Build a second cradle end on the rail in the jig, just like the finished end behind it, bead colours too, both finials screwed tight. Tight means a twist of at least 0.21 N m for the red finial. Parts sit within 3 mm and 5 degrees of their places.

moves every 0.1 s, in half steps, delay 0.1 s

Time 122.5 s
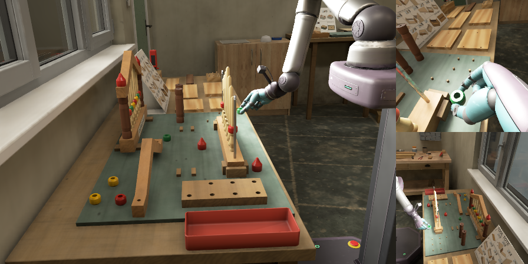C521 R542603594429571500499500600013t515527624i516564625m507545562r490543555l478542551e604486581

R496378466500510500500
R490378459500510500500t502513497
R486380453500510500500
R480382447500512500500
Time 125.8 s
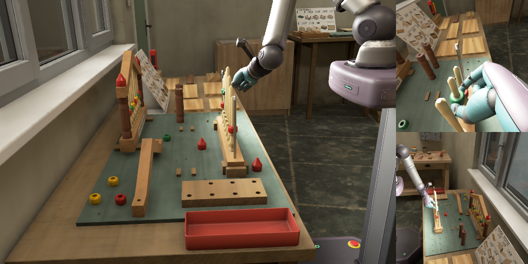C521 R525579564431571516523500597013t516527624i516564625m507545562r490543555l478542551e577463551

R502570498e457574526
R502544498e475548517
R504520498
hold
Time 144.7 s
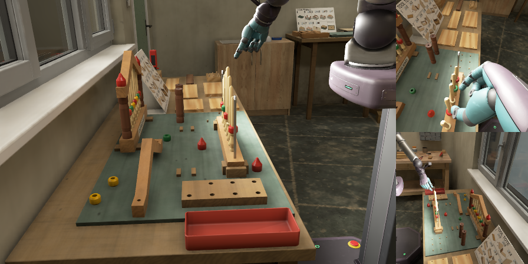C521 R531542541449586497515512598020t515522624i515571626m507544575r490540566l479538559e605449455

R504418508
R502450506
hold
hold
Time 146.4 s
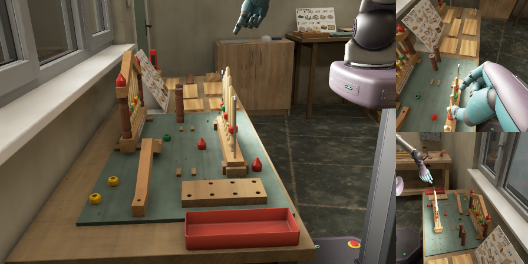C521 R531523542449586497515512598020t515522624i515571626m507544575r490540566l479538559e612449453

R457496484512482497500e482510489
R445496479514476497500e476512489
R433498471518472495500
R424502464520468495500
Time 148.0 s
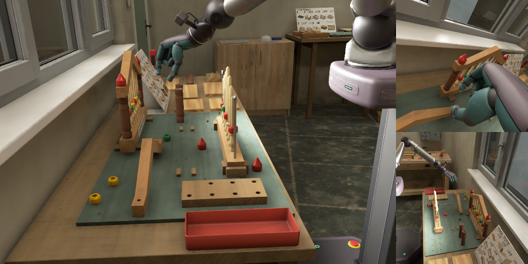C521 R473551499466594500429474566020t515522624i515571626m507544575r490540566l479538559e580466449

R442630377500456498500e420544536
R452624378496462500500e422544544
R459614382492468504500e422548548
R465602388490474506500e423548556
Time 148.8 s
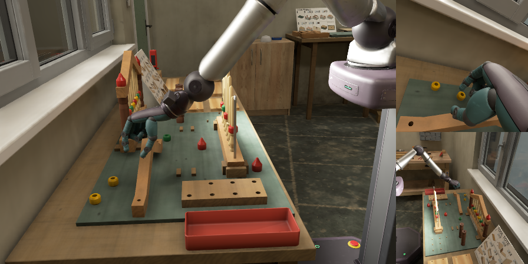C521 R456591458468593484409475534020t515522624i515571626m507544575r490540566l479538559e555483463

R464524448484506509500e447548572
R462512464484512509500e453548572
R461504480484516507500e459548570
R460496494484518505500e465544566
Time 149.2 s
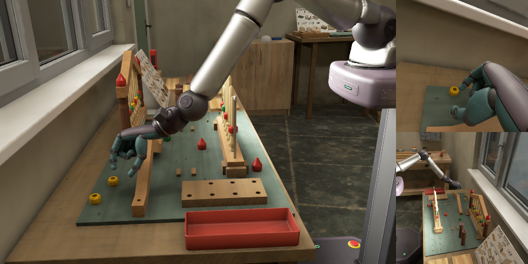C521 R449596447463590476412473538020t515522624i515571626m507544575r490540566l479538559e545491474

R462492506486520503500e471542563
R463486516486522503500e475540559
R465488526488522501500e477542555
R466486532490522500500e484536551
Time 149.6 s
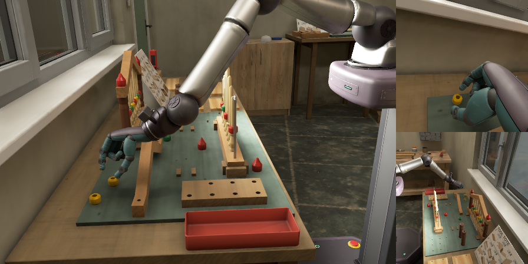C521 R442596447458587473417475551020t515522624i515571626m507544575r490540566l479538559e540498486

R472486535490520498500e486530543
R478488535492518498500e490526540
R482490533492516498500e492522534
R485492529494512498500e493522528
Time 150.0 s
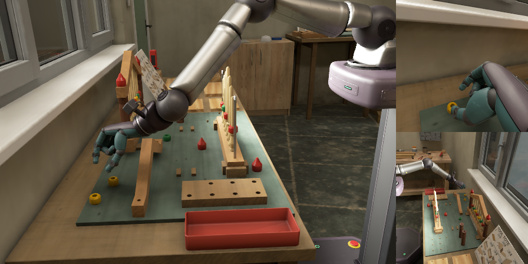C521 R436593452455585474424479562020t515522624i515571626m507544575r490540566l479538559e538503494

R489494522496510498500e497516520
R493494516
R498496510498504500500
hold
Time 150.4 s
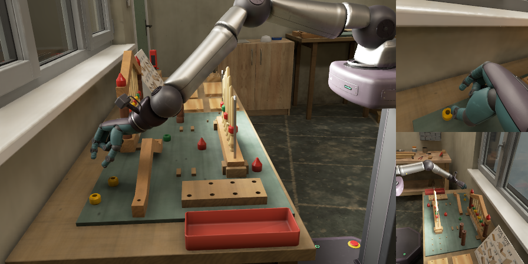C521 R434593456455585475428482567020t515522624i515571626m507544575r490540566l479538559e537505498

hold
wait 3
R504498500
R504496500
hold
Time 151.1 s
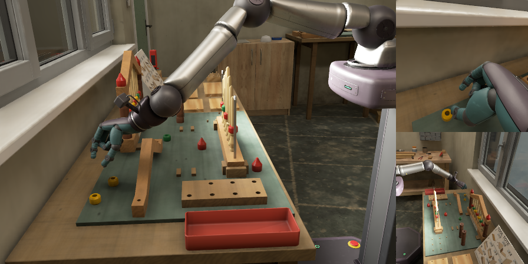C521 R433592457454585474429482568020t515522624i515571626m507544575r490540566l479538559e537505498

hold
hold
R504522500t501498500i500502499
R506546498t501495500i500505499
R506572498t500495500i500505500
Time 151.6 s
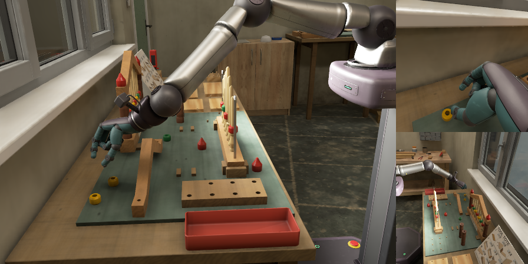C521 R434593457454585474429482568020t515522624i515571626m507544575r490540566l479538559e537506498

R502576500
R502572502
R500556504
R500532502
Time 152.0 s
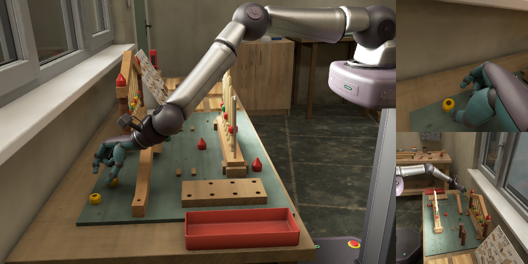C521 R434606456454585474429482568028t515518624i515576625m507544575r490540566l479538559e536515495

hold
R502502500
hold
hold
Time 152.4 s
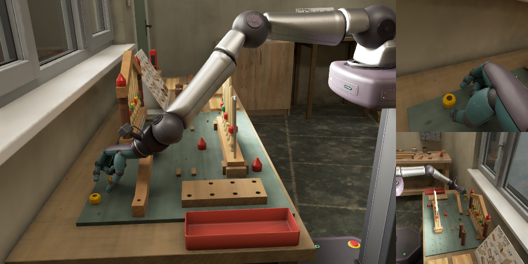C521 R434610456454585474429482568028t515517624i515576626m507544575r490540566l479538559e536519494

R492512502
R484526499
R478540497
R478540495
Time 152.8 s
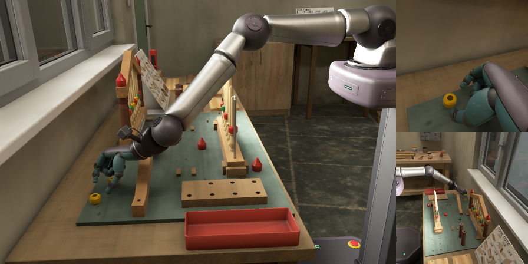C521 R432612456454585475429482568028t515517624i515576626m507544575r490540566l479538559e536522493

R480534493
R486526493
R492514498500500500500
hold
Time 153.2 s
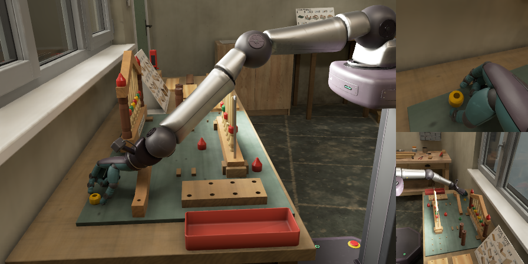C521 R429619455454585474429483568028t515517624i515576626m507544575r490540566l479538559e537532489

hold
Rt500505500i500495500
hold
Ri500495500
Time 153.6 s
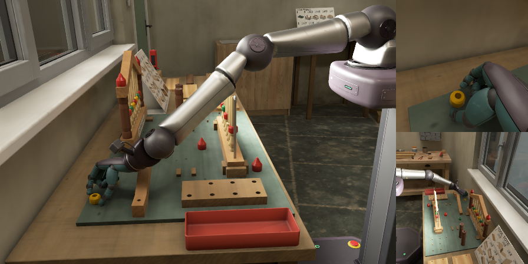C521 R428619455455585474429483568028t515517624i515576626m507544575r490540566l479538559e537533488

Rt499504500i500495500
Ri500495500
Rt499503500i500494500
Rt499504500i500494500
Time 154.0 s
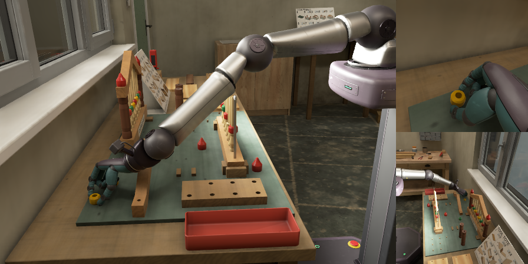C521 R428619454455585474429483568019t517522624i515569626m507544575r490540566l479538559e537534488

Rt498504500i500494500
Rt498501500i500496500
Rt499504499i501495498m500500499l500501500
Rt499509498i501490497m500500497r500500497l500501498
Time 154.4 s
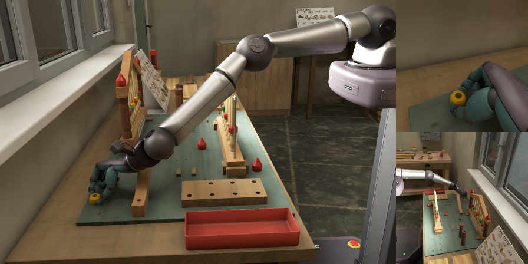C521 R428619454455585474429483568015t517524625i515564626m507544575r490540566l479538559e537534488

Rt500513497i502488496l501500497
Rm500500497r500500497l501501497
Rt499514497i502488496m500500497r500500497l501501498
Rt499513497m500500497r500500497l500500498
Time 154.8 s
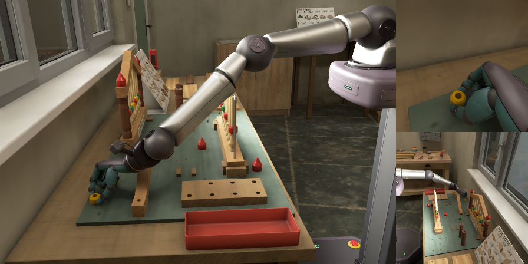C521 R428620454455585474429483568013t517525624i515562625m507544572r490540563l479539557e537534488

Rm500500497r500500497l500500498
hold
R504492502m500500497r500501497l500501498
R504484502
R504476502t500511497i502490497m500500497l500501498
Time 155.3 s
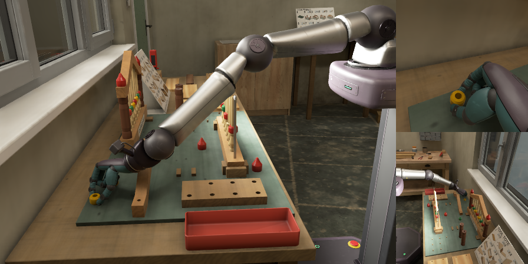C521 R428620454455585474429483568013t516525624i515562625m507544567r490540559l479540553e537534488

R502470500t501507499i501494499m500500497r499501498
R500464500t501506499i500495499r499502499
R500462500m499500500r500501500l500500501
R502470500r500500501
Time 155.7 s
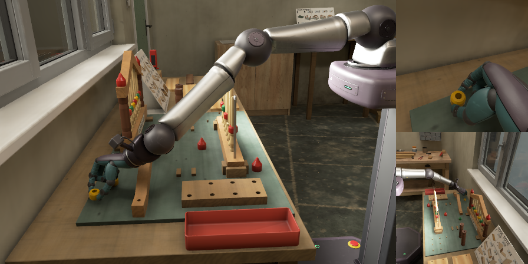C521 R428616454455585474429482568014t515525624i516563626m507544564r490541557l478541552e537529489

Rm500500502
hold
hold
R516474511498512500500
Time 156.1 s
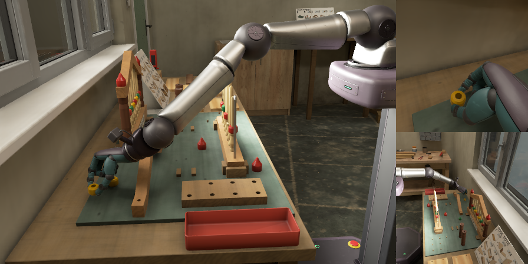C521 R428612454455585474429483568014t515525624i515563626m507544565r490542558l478541553e536526490

R531450519498524500500
R551430530498538500500
R564430537498542500500t502508499i501493498
R574432541498546500500t502509498i501491497m500500499r500501500
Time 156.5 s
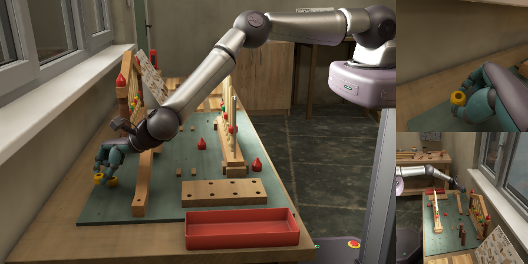C521 R433604458451585480440483578014t515525624i515563626m507544565r490542558l478541553e536518492

R580434546500546500500t502510498i501490497r500501499l501500499
R582434548500546500500t502512497i502489497m500501498
R584430548500546500500t502513497i502488497r500501498l500501499
R588428554498546500500l500501499
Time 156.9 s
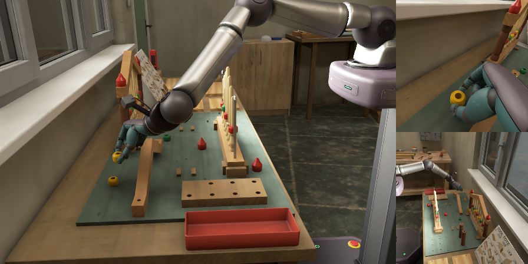C521 R445594464447585492460484590013t517525624i515563625m507544564r490542557l479541552e537505495

R593428560498544500500t501513497i502487496m500500499
R595432566500542500500
R595434566500538500500
R593434568500534500500e528434545
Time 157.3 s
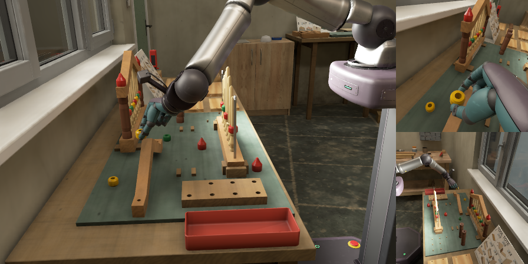C521 R462581476446584506487485598013t517526624i516562625m507545563r490543556l478542551e540491499

R593434572500530500500
R592434580500524498500
R590434582500516498500
R590438584
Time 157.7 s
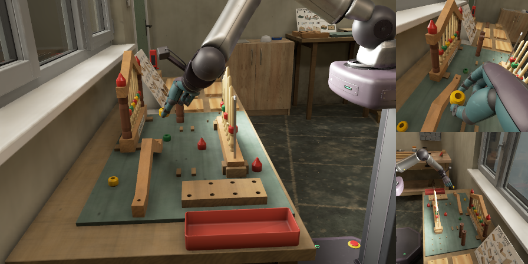C521 R477569489448584515503485599013t517526624i516562625m507545563r490543556l478542551e546479508

R590442584
R592448584500502500500
R594452584
R596456583
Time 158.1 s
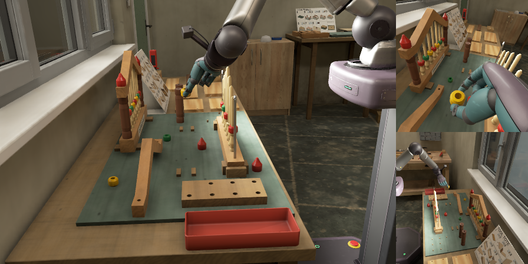C521 R493559503448584516505485599013t517526624i516562625m507545563r490543556l478542551e558464518

R596458583e594430538
R598458581e603432531
R598460581
R596462581t500512497i501489497
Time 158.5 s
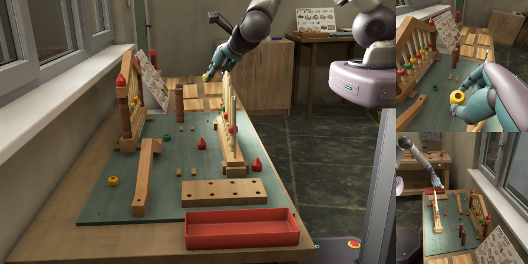C521 R509552517448584516506485599013t517526624i516562625m507545563r490543556l478542551e574451525

R591468576t501513496i502488496
R569484559t501512497i502489497
R546500540t501508498i501493498
R521508521t500506499i500494499m500500501r500500501
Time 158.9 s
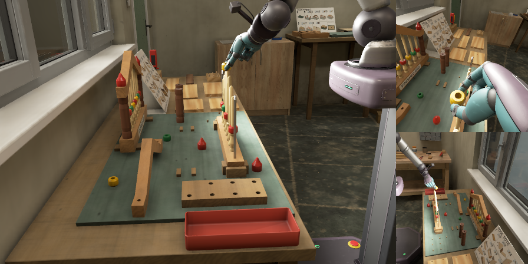C521 R523548529448584516506485599013t517526624i516563626m507545563r490543556l478542551e594441524

Ri500495499m500500502r500499501l500499501
R502500502r500499502
Ri501494498m500499502l501499502
hold
